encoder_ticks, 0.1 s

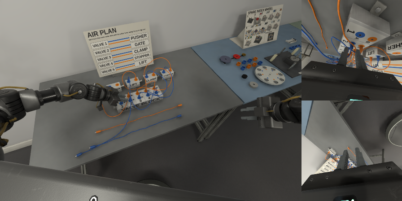R joints 62 71 -67 127 -63 -17 40, 472 -345 248, 41 28 -87, -89 -6 -45, 22. L joints 54 47 -84 85 -24 -3 62, 601 236 85, 45 -55 -71, 78 63 0, 22. Torso joints 882. Base. Camera 124 9 748, 59 8 -81, 14 -99 0
2757,2856,1291,3490,1329,1851,2504,22,2659,2582,1097,3019,1774,2013,2750,22,882,0,0,2048

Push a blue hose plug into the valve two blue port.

2756,2857,1291,3489,1330,1851,2502,22,2706,2675,1111,3164,1676,1962,2817,22,882,0,0,2048
